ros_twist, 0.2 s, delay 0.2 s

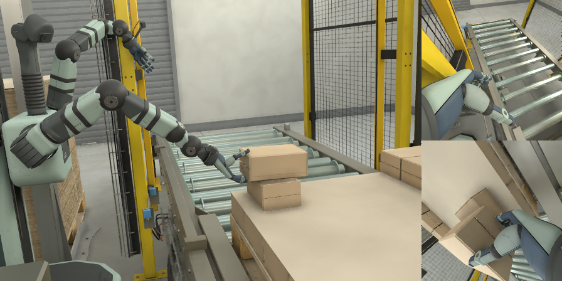R 730 -243 716, 100 0 7, 7 0 -100, 81, tips 13 -11 103, 17 89 104, 3 82 106, -11 82 102. L 477 364 1051, 65 -27 -71, 5 -92 40, 81, tips 13 10 103, 18 -89 104, 3 -89 105, -11 -90 102. Camera 392 -1536 1100, 16 96 -21, 98 -18 -7

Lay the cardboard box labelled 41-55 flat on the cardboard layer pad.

right_twist: {linear: {x: -0.056, y: 0.002, z: 0.003}, angular: {x: 0.00, y: 0.00, z: 0.00}}
right_gripper: {position: 0.069}
right_thumb: {thumb_x: 0.000, thumb_y: 0.000, thumb_z: 0.000}
right_index: {index_x: 0.000, index_y: 0.000, index_z: 0.000}
right_middle: {middle_x: 0.000, middle_y: 0.000, middle_z: 0.000}
right_ring: {ring_x: 0.000, ring_y: 0.000, ring_z: 0.000}
left_twist: {linear: {x: 0.002, y: 0.000, z: -0.001}, angular: {x: 0.00, y: 0.00, z: 0.00}}
left_gripper: {position: 0.081}
left_thumb: {thumb_x: 0.000, thumb_y: 0.000, thumb_z: 0.000}
left_index: {index_x: 0.000, index_y: 0.000, index_z: 0.000}
left_middle: {middle_x: 0.000, middle_y: 0.000, middle_z: 0.000}
left_ring: {ring_x: 0.000, ring_y: 0.000, ring_z: 0.000}
